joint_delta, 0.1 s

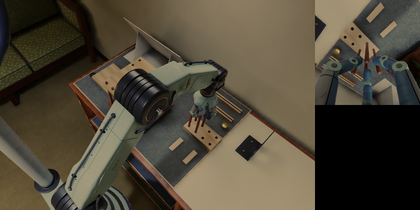R joints 0 34 86 0 57 -105, 560 3 1031, 0 0 -100, -26 96 0, 25, tips 0 -21 147, 18 11 147, -17 10 147. Torso joints 322. Base. Camera 62 -248 1876, 38 40 -83, 73 -69 0

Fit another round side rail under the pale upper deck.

R501512507500480500501t500500500i500500500m500500500
